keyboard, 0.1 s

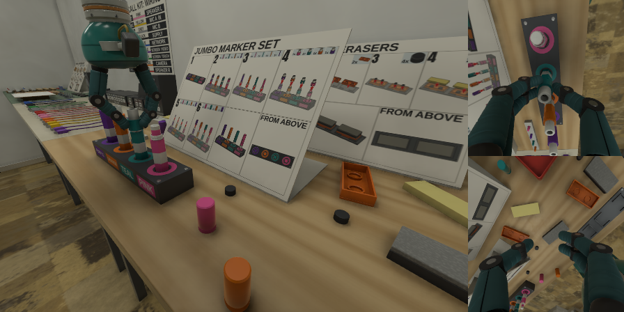R 313 -37 167, 1 100 0, 2 0 -100, 39, tips 0 -29 145, 12 28 146, -12 28 146. L -186 85 351, 1 100 4, -77 3 -64, 15, tips 0 17 145, 12 -13 146, -12 -17 147. Base. Head 40 25. Camera 206, 0 42 91, 100 0 0

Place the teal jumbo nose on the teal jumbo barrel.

L> q10 x1 thumb 0 5 1 index 0 -3 1 middle 0 -5 1
